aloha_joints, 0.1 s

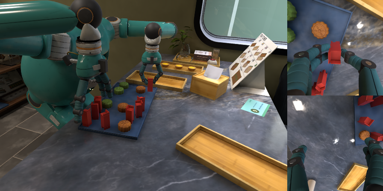R joints 116 121 -68 120 -68 96 120, 382 -419 188, 0 0 -100, 0 100 0, 126, tips 0 -75 146, 12 74 147, -12 74 147. L joints 116 47 -65 118 -87 97 117, 411 29 89, 0 0 -100, 94 34 0, 20, tips 0 18 145, 12 -19 146, -12 -18 146. Torso joints 282. Base. Camera 667 -840 472, -28 84 -46, 94 33 4
[2.024, 0.824, -1.138, 2.066, -1.516, 1.700, 2.042, 0.15, 0.000, 0.018, 0.145, 0.012, -0.019, 0.146, -0.012, -0.018, 0.146, 2.031, 2.104, -1.182, 2.102, -1.180, 1.677, 2.096, 1.00, 0.000, -0.075, 0.146, 0.012, 0.074, 0.147, -0.012, 0.074, 0.147, 0.282, 0.000, 0.000, 0.000]

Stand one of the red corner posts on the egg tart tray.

[2.027, 0.923, -1.082, 2.138, -1.445, 1.724, 2.007, 0.04, 0.000, 0.004, 0.140, 0.012, -0.007, 0.142, -0.012, -0.007, 0.143, 2.030, 2.103, -1.183, 2.103, -1.181, 1.675, 2.097, 1.00, 0.000, -0.075, 0.146, 0.012, 0.074, 0.147, -0.012, 0.074, 0.147, 0.282, 0.000, 0.000, 0.000]
